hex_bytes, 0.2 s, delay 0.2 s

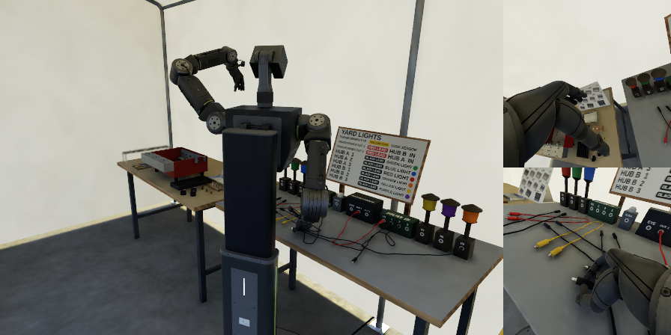R 210 735 1450, -42 86 28, 55 0 84, 3, tips 15 25 91, 16 44 93, 6 37 53, -8 35 48, -18 33 43. L -67 105 1855, 0 100 0, -38 0 -93, 81, tips 13 10 103, 18 -89 104, 3 -90 105, -11 -90 102, -24 -88 86. Base. Camera 1570, 0 28 96, 100 0 0

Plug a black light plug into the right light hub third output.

7327B77077CE7E0853FFF800800800800800800800800800800800800800800800800800800800800800000800800800800800800800800800800800800800800800800800800
